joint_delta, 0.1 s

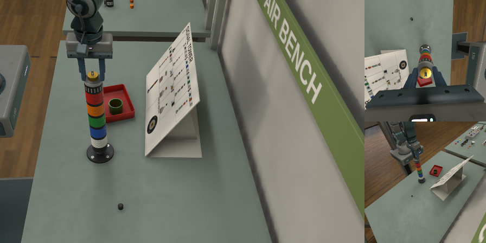R joints 6 5 -9 125 1 50 75, 411 -93 332, 0 0 -100, -100 2 0, 38. Torso joints 605. Base. Camera 499 -909 1000, 15 68 -72, 99 -12 9

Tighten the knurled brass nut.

R516500517500498500222500 B500500500
